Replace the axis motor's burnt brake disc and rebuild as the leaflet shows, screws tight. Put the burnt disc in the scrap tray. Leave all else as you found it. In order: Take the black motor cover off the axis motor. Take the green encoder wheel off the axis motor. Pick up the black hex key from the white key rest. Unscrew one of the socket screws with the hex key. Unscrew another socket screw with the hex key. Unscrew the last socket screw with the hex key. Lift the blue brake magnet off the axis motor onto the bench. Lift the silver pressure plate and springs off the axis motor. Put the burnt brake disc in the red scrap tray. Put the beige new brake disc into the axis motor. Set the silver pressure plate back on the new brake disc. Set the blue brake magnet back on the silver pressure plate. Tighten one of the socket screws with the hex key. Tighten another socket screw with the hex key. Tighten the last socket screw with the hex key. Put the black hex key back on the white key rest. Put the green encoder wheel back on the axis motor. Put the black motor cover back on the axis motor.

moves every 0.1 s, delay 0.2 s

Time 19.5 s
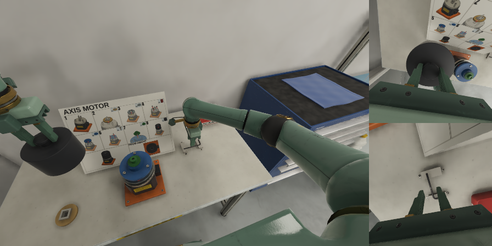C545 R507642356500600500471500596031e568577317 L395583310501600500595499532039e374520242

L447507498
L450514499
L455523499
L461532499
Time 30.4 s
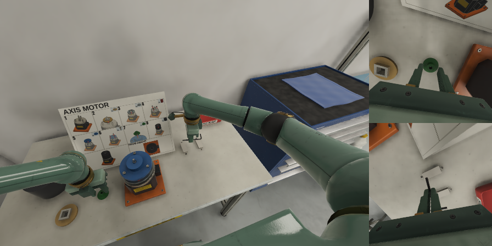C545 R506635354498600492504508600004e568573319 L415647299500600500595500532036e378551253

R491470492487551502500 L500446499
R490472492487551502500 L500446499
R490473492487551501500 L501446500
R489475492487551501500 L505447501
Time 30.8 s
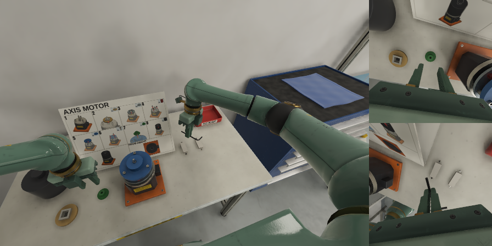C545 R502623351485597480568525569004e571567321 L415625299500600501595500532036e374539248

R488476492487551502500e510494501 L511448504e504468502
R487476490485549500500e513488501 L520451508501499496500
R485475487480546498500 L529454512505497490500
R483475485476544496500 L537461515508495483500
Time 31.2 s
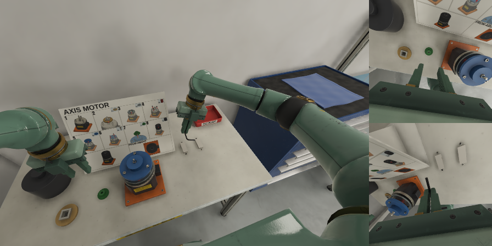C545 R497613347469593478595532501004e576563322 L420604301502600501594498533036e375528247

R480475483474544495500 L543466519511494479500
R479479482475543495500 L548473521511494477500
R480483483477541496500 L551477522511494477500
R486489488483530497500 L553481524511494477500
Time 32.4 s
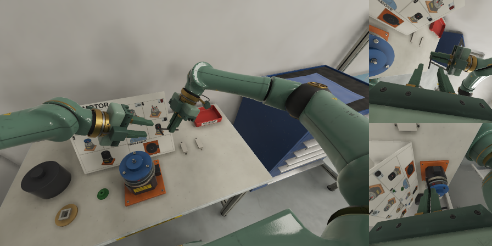C545 R486601337452582468556500417004e578555323 L472587327567559545550419533036e380543258

hold
hold
hold
L504508507
L508516514
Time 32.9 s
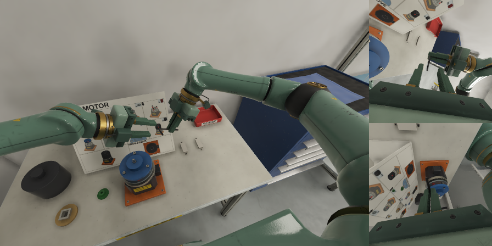C545 R486601337452582468556500417004e577555323 L473587328568558546548418532036e381544258

L513518515
L516515513
L517513511
L515512509
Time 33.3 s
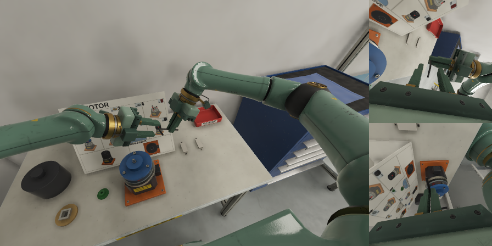C546 R486601337452582468556500417004e577555323 L476593333568558545548418532036e386548263

L509507505
L503503502
L501500500500500499500
L500499499
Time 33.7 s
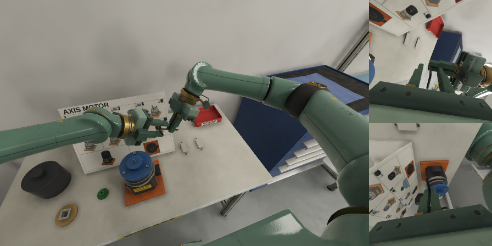C546 R486601337452582468556500417004e577555323 L481598336568558546548418532036e390551267

hold
L500499500500500500464
hold
L500500499
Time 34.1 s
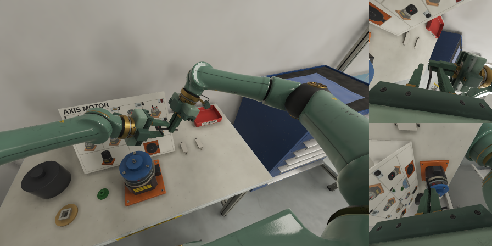C545 R486601337452582468556500417004e577555323 L481598336568557546547418532036e390551267

hold
hold
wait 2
R501499500500500500526
hold
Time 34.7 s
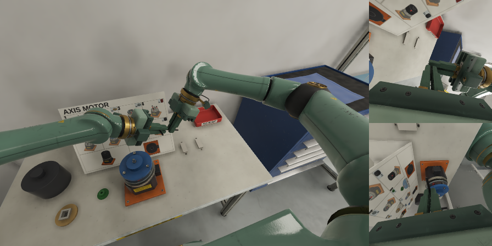C545 R486601337453582468556500417004e577555323 L481598336568557546547418532004e390551267

hold
hold
R501498500
R510492505
R519485509501499500500
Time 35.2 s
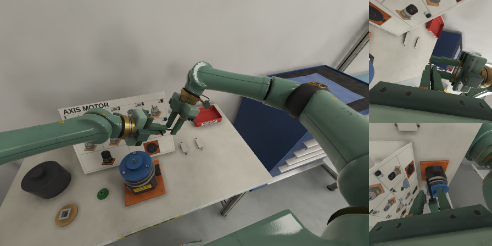C545 R486601337453582468556500417030e578555323 L481598336568557545547418532004e389551267

R523485507504492499500
R522490501508483497500 L499499498500500502500
R522495497512475495500 L489498489496502509500
R522498494514471494500 L478497479492504516500
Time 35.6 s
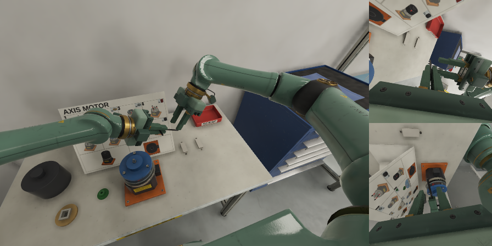C545 R493596340456584468562503422030e581551323 L481598336568557545548418532004e389551267

R523499493515469494500 L469496470489506523500
R524499493515468494500 L465495465487508527500
R524499494515468494500 L462494463486509529500
R523499494515469494500 L460494463485508530500
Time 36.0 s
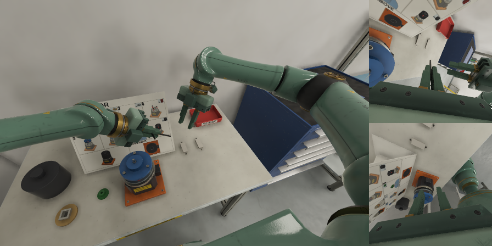C545 R503595338474593472588511454030e583548323 L472596327554577534567436537004e387537265

R522499494515469494500 L460493463485508530500
R522498495515469494500 L461492464486508529500
R522498496514470494500 L467492470488506524500
R519498496513472494500 L474493477490505519500
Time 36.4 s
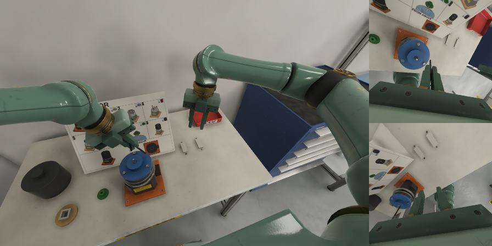C545 R511595336490598484599509494030e585546322 L458594314526595515588470537004e388524264

R512499497509482496500 L485496487494503511500
L494499495497501505500
hold
hold
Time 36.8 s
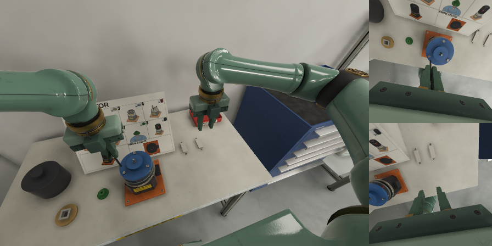C545 R519594335500600501595500532030e589545321 L447591304501600500595499532004e392513264

L500496499
R500499499 L500493499500504500500
L501496499500523500500
L501501500500544500500
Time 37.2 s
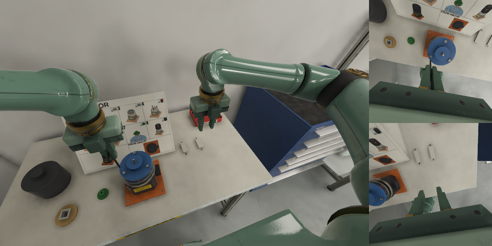C545 R519594335500600501595500532030e589545321 L447590304500600500595500532004e392513264

L501504500500556500500
L500504500501557500500
L501502499501558500500
L501500499500558501500
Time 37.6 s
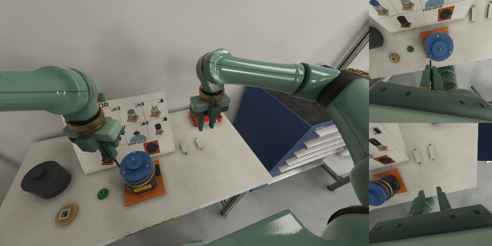C545 R519594335500600500595500532030e589545321 L448591304500600500596500471004e389520265

L501500499500559501500
L500500500500558500500
L500500499501558500500
L500499499501558500500
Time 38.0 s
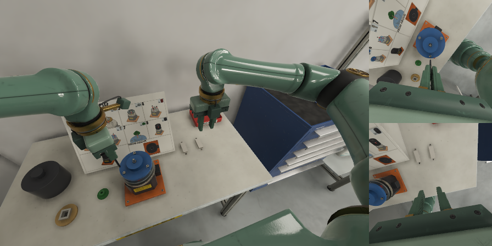C545 R519594335500600500595500532030e589545321 L448591304500600500542500409004e388528265

L500500499501558501500
L500500499500558501500
L499500499500558501500
L499500499500558500500
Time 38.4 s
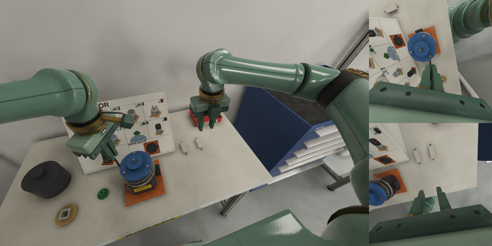C545 R519594335500600500595500532030e589545321 L448591304500600500461500408004e387535265

L499506499501558500500
L500512499501557500500
L500515500501558501500
L499515500500558501500
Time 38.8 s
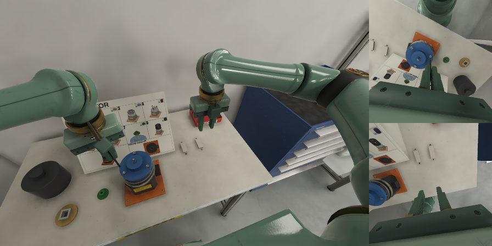C545 R519594335500600500595500532030e589545321 L447593304500600500405500468004e387544265

L499516500500558501500e504533496
Re499504500 L500515500501554500500
L500509500501535500500
L500503499500514500500
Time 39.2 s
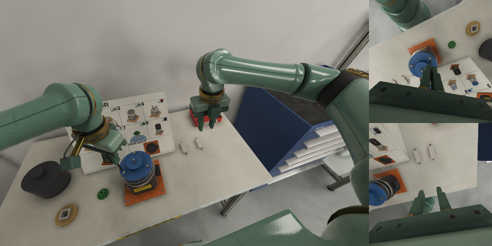C545 R519594335500600500595500532030e589546321 L447600304500600499412500548004e389557264

hold
L500500499500500500500
hold
L500501499
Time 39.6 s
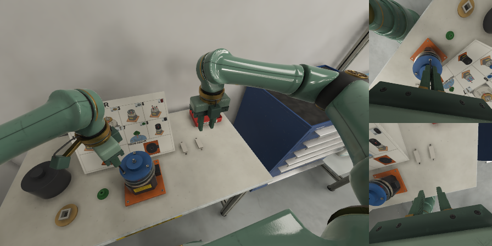C545 R519594335500600500595500532030e589546321 L447601304500600500424500566004e389559264

L501502499
L501503499
L501503499
L500503499
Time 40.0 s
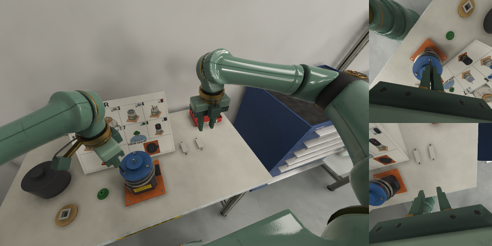C545 R519594335500600500595500532030e589546321 L447602303500600500424500565004e389560263

L501502499500497500500
L501501499500478500500
L501500499499458499500
L501500499499448499500
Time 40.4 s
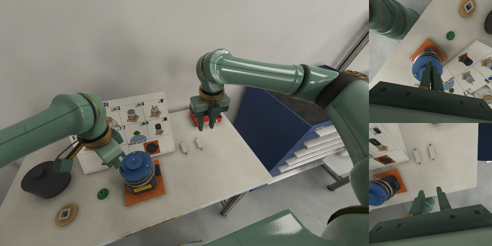C545 R519594335500600500595500532030e589546321 L447603303500600500421500562004e389560263

L502500499499446499500
L502500499500445500500
L501500500500446500500
L501500500499446499500e499489501
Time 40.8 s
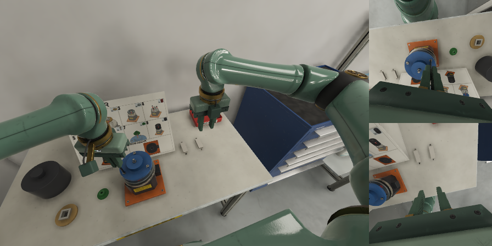C545 R519594335500600500595500532030e589546321 L448603304500600501402500482004e388552264

L500500500499445499500
L500500500500446499500
L500500500500446499500
L500500500499446499500
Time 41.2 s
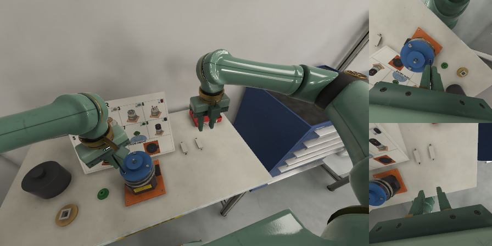C545 R519594335500600500595500532030e589547321 L448603304500600500443500418004e387547265

L500500499499446499500
L500500499499445500500
L500500499499445500500
L500500499499445500500
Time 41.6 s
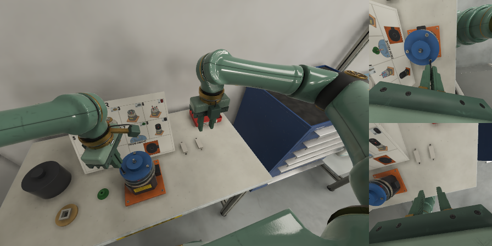C545 R519594335500600500595500532030e589546321 L448603304500600501517500402004e387541266

L500500499499446500500e502489502
L500500498499446500500
L500500498499446499500
L500500498499445499500
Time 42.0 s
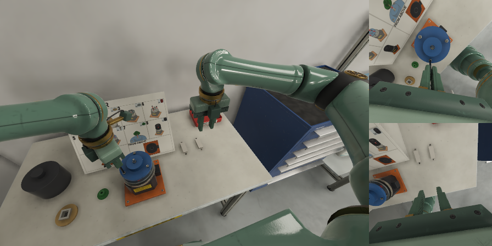C545 R519594335500600500595500532030e589546321 L448603304500600501582501442004e388535266

L500500498499446499500
L501500498499445500500
L501500498499446500500
L501501499499446499500
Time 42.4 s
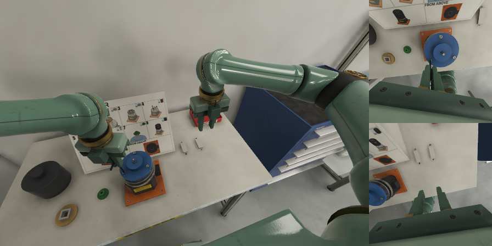C545 R519594335500600500595500532030e589546321 L448603304500600501600500508004e389530266

L500501499499445499500
L500501499499445499500
L500500499499449499500
L500498498500468500500
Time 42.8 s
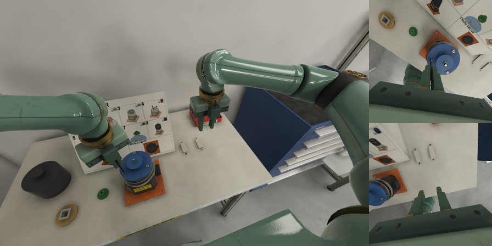C545 R519594335500600500595500532030e589546321 L448603304500600500557500582004e391522267

L500496498500487500500
L500494499500505500500
L500495499499527500500e495510499
L500497499500547501500
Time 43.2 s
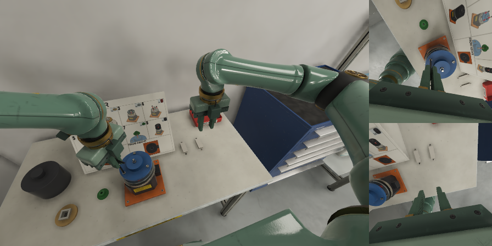C545 R519594335500600500595500532030e589546321 L448602304500600501534499594004e392519267

L500499500500556501500
L500500500500557500500
L500500500500556500500
L500499500501556500500
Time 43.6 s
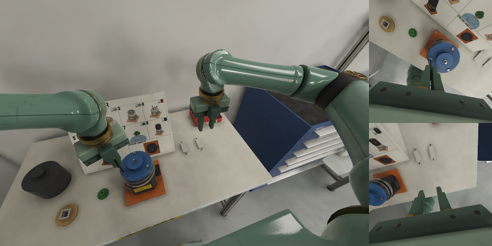C545 R519595335500600500595500532030e589547321 L448601304500600500588500547004e390526267

L501499500501556501500
L501500500500557501500
L500500500500557501500
L500500500500556500500
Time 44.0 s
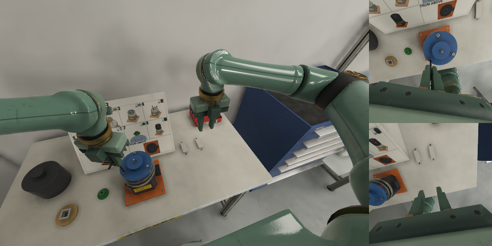C545 R519594335500600500595500532030e589547321 L448601304500600500598500478004e388530266

L500500499500556500500
L500500499500556501500e498519499
L500499500501557501500
L500500500501557500500
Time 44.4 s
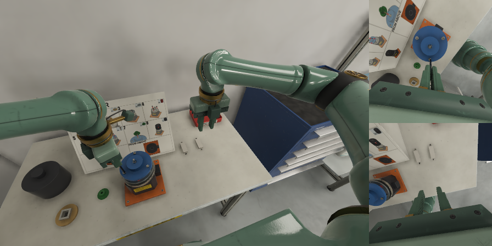C545 R519594335500600500595500532030e589546321 L448601304500600500542500409004e387538266

L500499500500557500500
L500500499500556501500
L500500500501557501500
L500500500501557500500
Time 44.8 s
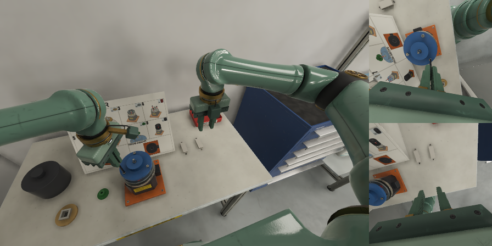C545 R519594335500600500595500532030e589546321 L448601304500600500463500407004e387545265

L500500499500557500500
L500500499500557501500e503519499
L501500500501557501500
L500500500501557500500
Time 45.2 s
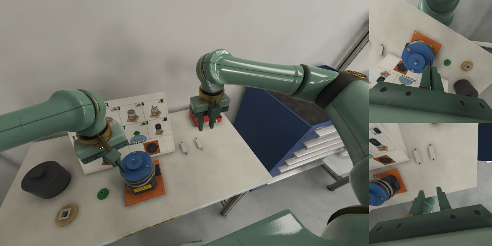C545 R519594335500600500595500532030e589546321 L448601304500600500407500464004e388551265

L500499499500556500500
L500499499500557501500
L500500500501557501500
L500500500501550500500
